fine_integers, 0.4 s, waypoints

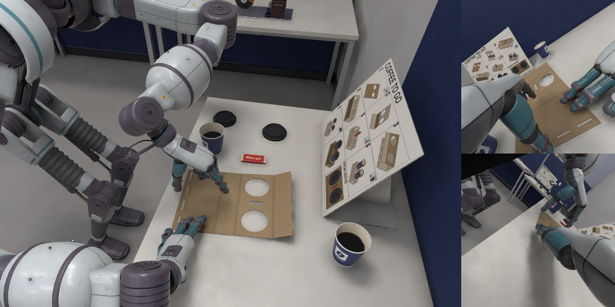R 615 -482 771, 15 13 -98, -2 99 12, 36, tips 72 128 92, 38 178 118, 6 190 125. L 602 -281 846, 8 1 -100, -99 -8 -8, 77, tips 21 8 153, 22 -124 154, 8 -55 93. Camera 791 -826 1521, -14 71 -69, 98 20 0
61542,-48183,77075,-155,29877,1874,3578,7239,12786,9164,3759,17835,11790,613,18972,12534,60195,-28078,84639,-22627,20875,-898,7690,2150,783,15305,2163,-12414,15427,850,-5481,9251

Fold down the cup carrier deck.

61731,-48129,75377,-229,29918,2530,2089,7235,12791,9173,3767,17654,12064,698,17969,13549,60260,-28123,84584,-22626,20879,-876,7698,2138,810,15297,2156,-12392,15432,849,-5418,9271
